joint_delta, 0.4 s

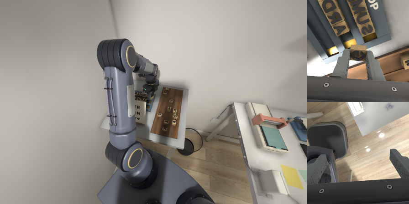R joints 33 -6 16 69 -19 110 -25, 296 -420 1234, 0 0 -100, 0 -100 0, 110. L joints 5 29 -19 96 -12 50 70, 455 371 877, 0 0 -100, 99 -11 0, 27. Torso joints 477. Base. Head 36 52. Camera 33 44 1484, 50 36 -79, 59 -81 0

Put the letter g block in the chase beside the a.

L484491453521527485637495 B500500500 E499500
